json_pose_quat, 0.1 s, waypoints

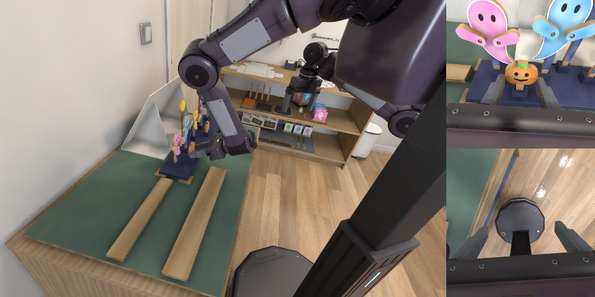R 374 -36 1039, 0 0 -100, 0 -100 0, 110. L 386 371 871, 48 76 -45, 84 -54 -1, 49. Base. Camera -296 553 1383, 75 -33 -57, -33 -94 11
{"right": {"position": [0.374, -0.036, 1.039], "rotation": [0.001, 1.000, 0.000, -0.001], "gripper": 0.110}, "left": {"position": [0.386, 0.371, 0.871], "rotation": [0.255, -0.746, -0.408, -0.460], "gripper": 0.049}, "base": [0.000, 0.000, 0.000]}

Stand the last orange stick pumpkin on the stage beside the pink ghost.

{"right": {"rotation": [0.000, 1.000, 0.000, -0.001]}, "left": {"position": [0.386, 0.371, 0.863], "rotation": [0.249, -0.750, -0.409, -0.456], "gripper": 0.040}}
